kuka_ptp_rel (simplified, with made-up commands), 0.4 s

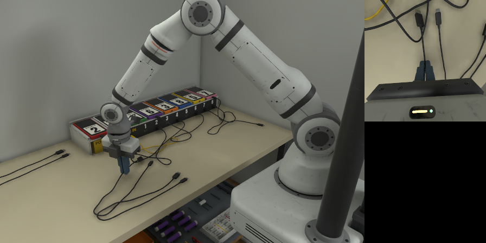R joints -37 42 101 -8 38 107, 510 309 30, 4 -8 -100, -90 -44 0, 2. Torso joints 544. Base. Camera -250 708 600, 69 -58 -43, -65 -76 0

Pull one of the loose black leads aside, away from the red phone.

PTP_REL {A1 -0.99, A2 0.26, A3 -0.62, A4 0.10, A5 0.44, A6 0.88}
GRIP(0.0)
